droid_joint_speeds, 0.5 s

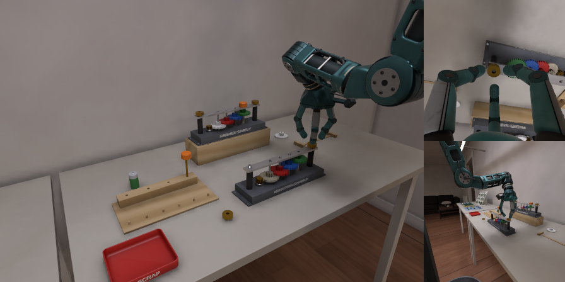R joints -2 8 92 -41 -109 -85, 411 -57 927, 0 0 -100, 24 97 0, 37, tips 0 -27 152, 23 13 152, -23 13 152. Torso joints 840. Base. Camera -151 546 1257, 83 -39 -40, -44 -90 -3

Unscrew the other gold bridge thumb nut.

[0.02, 0.04, -0.16, 0.05, -0.03, 0.24, 0.77, 0.000, -0.004, 0.002, 0.008, 0.005, 0.004, -0.006, 0.004, 0.004, 0.000, 0.000, 0.000, 0.000]
